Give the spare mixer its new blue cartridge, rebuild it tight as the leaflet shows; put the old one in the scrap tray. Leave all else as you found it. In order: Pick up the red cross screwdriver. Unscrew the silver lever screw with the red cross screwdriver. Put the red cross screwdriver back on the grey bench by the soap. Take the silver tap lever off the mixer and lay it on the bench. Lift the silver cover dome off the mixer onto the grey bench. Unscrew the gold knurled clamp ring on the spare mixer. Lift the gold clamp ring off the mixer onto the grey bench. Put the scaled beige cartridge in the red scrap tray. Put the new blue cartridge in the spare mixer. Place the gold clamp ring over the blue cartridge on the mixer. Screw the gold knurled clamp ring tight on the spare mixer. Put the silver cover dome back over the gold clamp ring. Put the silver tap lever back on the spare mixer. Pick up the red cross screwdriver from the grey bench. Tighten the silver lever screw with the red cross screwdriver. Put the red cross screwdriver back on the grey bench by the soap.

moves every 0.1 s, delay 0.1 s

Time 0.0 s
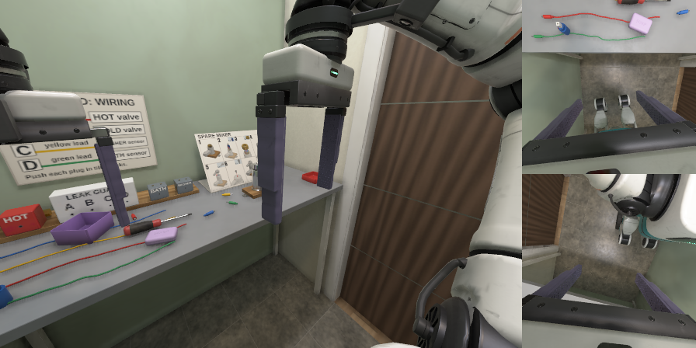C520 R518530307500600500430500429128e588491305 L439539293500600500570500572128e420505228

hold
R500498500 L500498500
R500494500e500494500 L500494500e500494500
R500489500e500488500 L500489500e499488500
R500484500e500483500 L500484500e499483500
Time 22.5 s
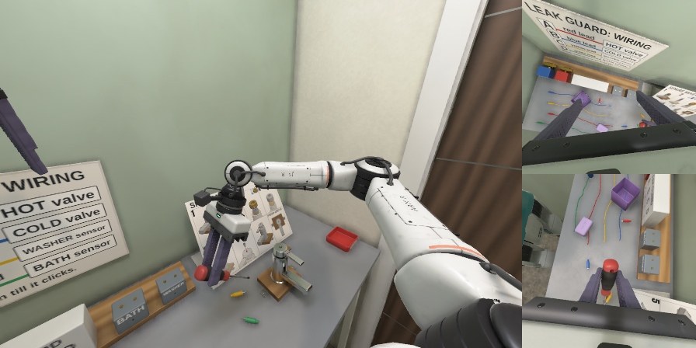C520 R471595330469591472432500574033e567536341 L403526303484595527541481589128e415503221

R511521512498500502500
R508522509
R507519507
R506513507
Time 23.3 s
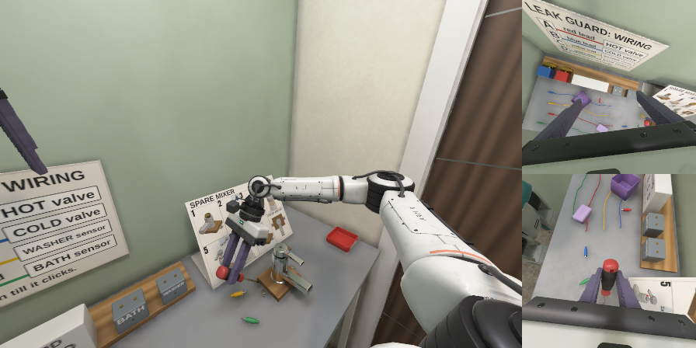C520 R479608339465588468432500574033e574543339 L403526303484595527541481589128e415503221

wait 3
R501500501
R503499503501500499500
R505498505504500496500
R509496507508500492500
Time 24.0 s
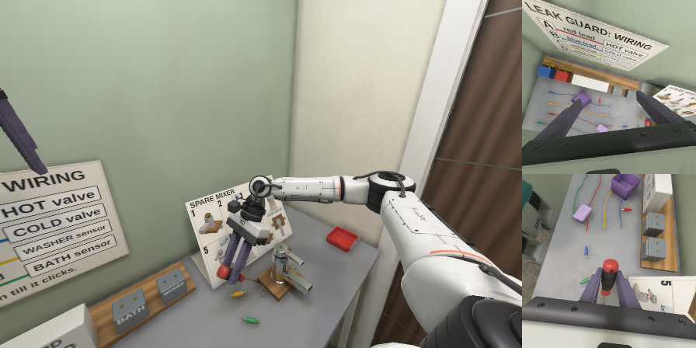C520 R479608340465588467432500574033e575543339 L403526303484595527541481589128e415503221

R512494511511500489500e491486502
R514491514513500486500
R513489512513500486500
R515491513514500485500
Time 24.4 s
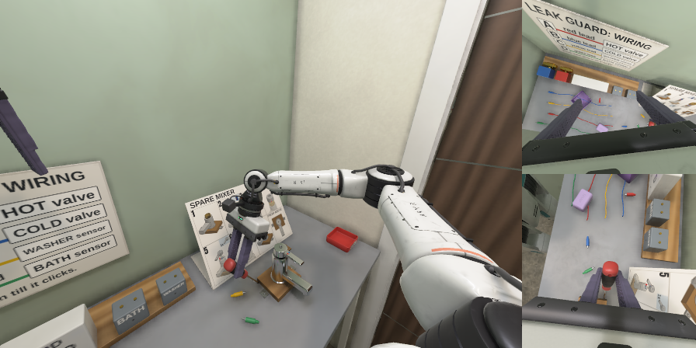C520 R483605343477595479433500574032e572539339 L403526303484595527541481589128e415503221

R516492514514500484500
R517492516515500484500
R517493516514500485500
R515495515513500486500
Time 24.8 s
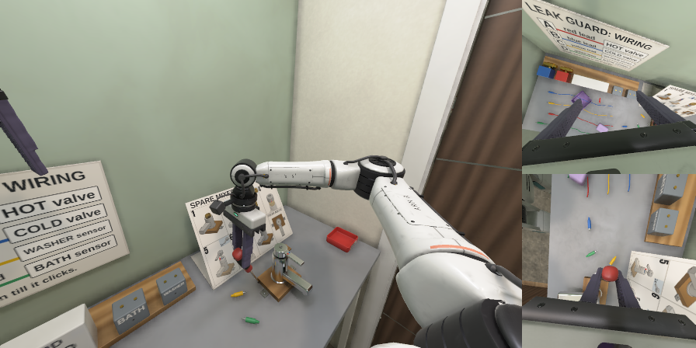C520 R489601348496600497432500574031e566534340 L403526303484595527541481589128e415503221

R513496513512500487500
R510497510510500489500
R506497505507500492500
R501496500
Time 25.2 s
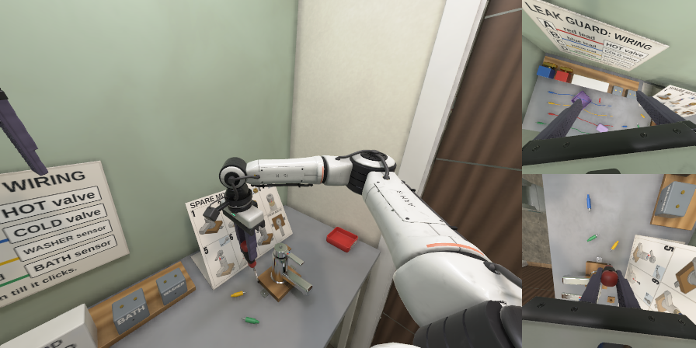C520 R494600353511599511432499574032e561531341 L403526303484595527541481589128e415503221

R497494496
R493492493503500497500
R490492491e487490499
R492493492
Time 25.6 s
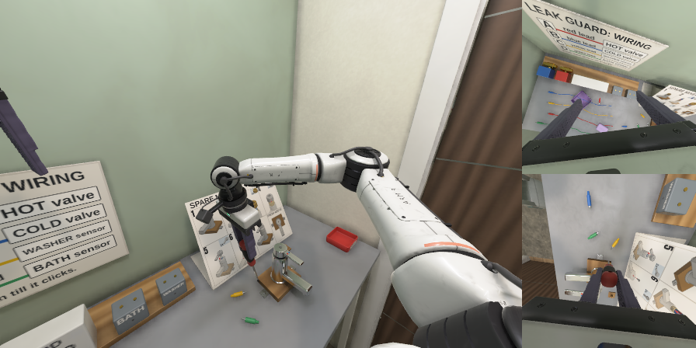C520 R492597351515598515432499574031e557529341 L403526303484595527541482589128e415503221

R495495495
R498497498
R499499499
hold
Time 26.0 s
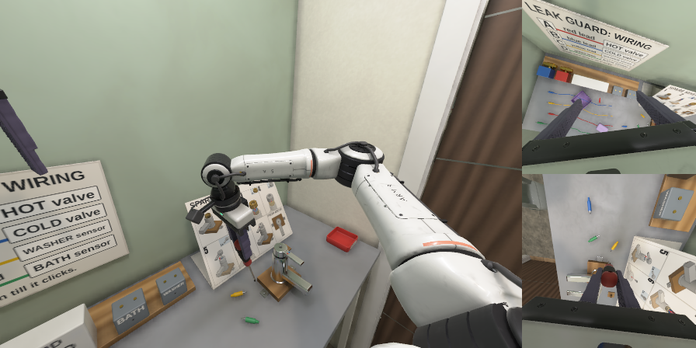C520 R490595349516598515432499574031e554526341 L403526303484595527541481589128e415503221

hold
hold
R500496500
R500490500499501501500
R502481500498504502500
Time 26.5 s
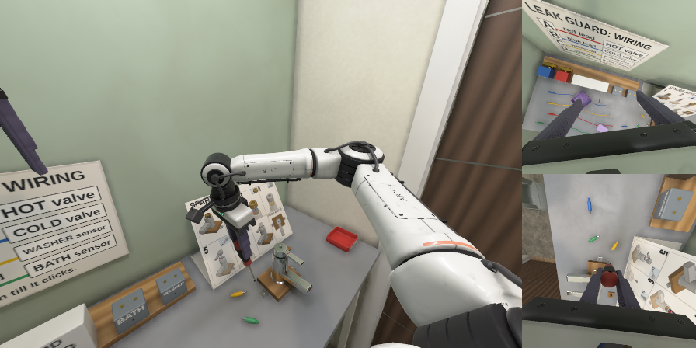C520 R490593349515598515432499574031e555526340 L403526303484595527541481589128e415503221

R505473502498510502500
R508466505498521504500
R511462508497531506500
R513459510497541508500
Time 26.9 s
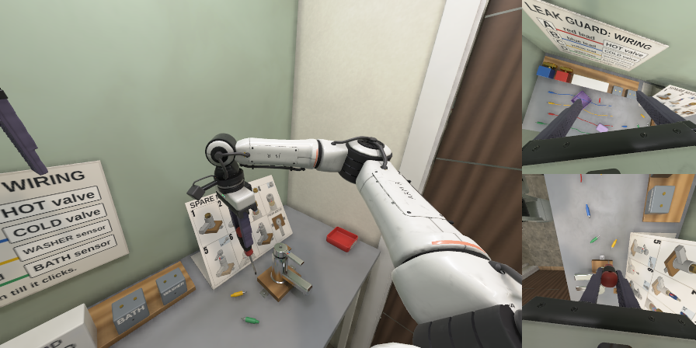C520 R492581350512599508452499588031e559523339 L403526303484595527541481589128e415503221

R515459511498548508500e519490493
R515462511500550508500e520490492
R515467511502551507500e519493493
R514476510502552505500e516495494
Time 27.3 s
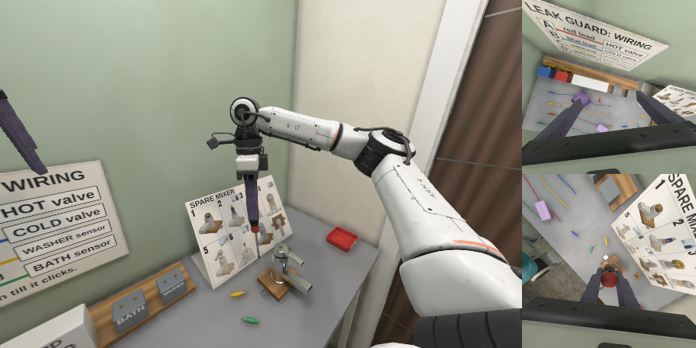C520 R499563356501600500524499597031e568519336 L403526303484595527541481589128e415503221

R513484509502552503500e512496495
R512492507502552501500e509498496
R511497504501552500500e507499497
R511500503500552500500e506499497
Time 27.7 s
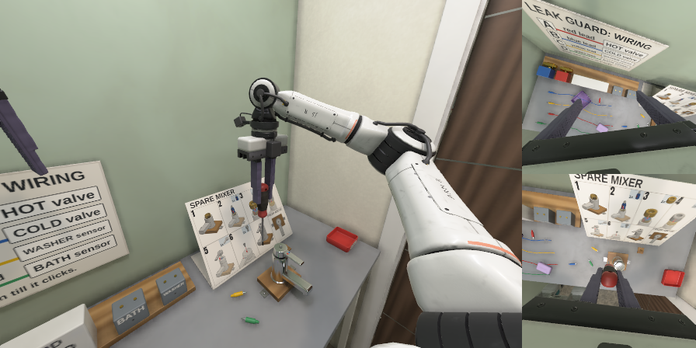C520 R504557359498600503581500559031e571518335 L403526303484595527541481589128e415503221

R512500504500552500500e506499497
R512499503500552500500e505499497
R511499503500552500500e505498498
R511499503500552499500e504498498
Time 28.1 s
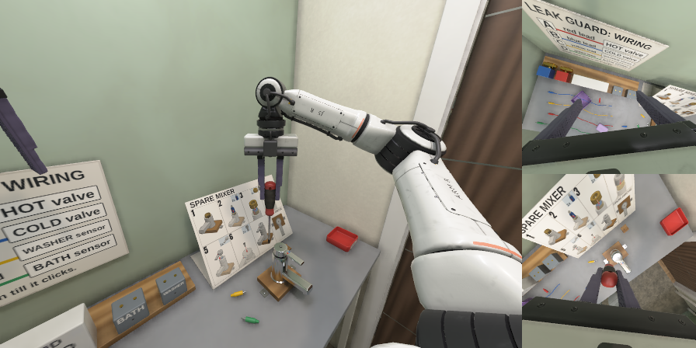C520 R509557361501600504598500482031e574517333 L403526303484595527541481589128e416503221

R511500503500552499500e504499498
R511500503500552500500e505500498
R511500503500551500500e506500498
R511501503500548500500e505501498
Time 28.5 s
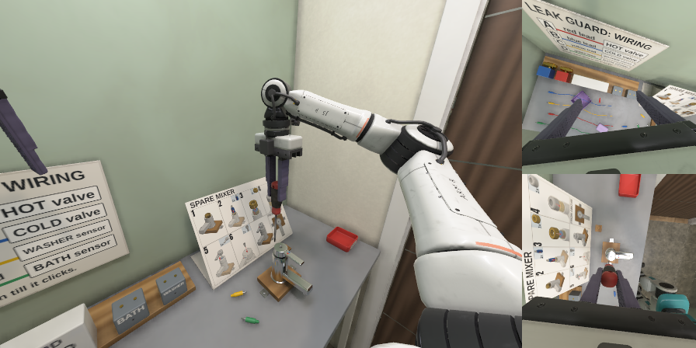C520 R515557362503600502556500417031e576517332 L403526303484595527541481589128e415503221

R509502502500543500500e505501498
R506503501500533500500
R504505501500523500500
R503505501500512500500
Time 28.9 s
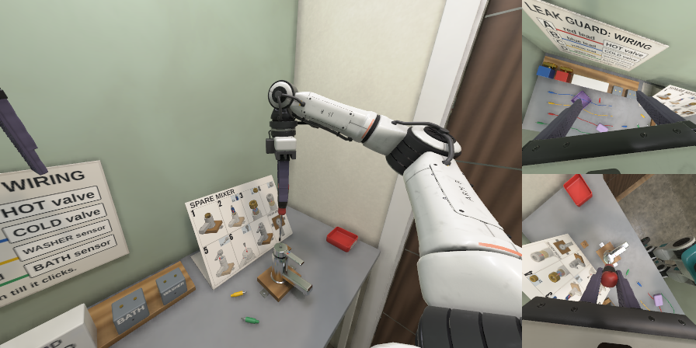C520 R519558363504600499495500400031e579518332 L403526303484595527541481589128e415503221

R501504500500504500500
hold
R500501500
hold
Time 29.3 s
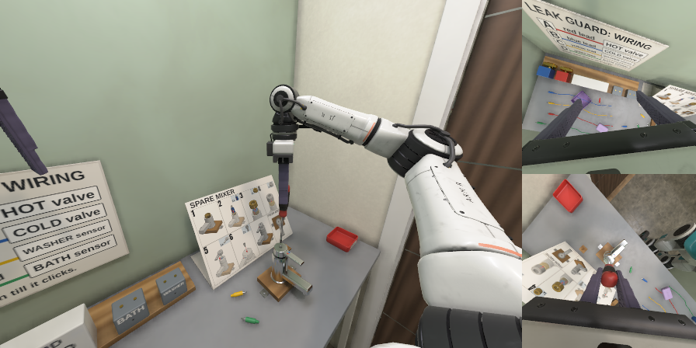C520 R519560363503600499483500401031e580519332 L403526303484595527541481589128e415503221

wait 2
R500501500
R500502499
R500503499
R499504500
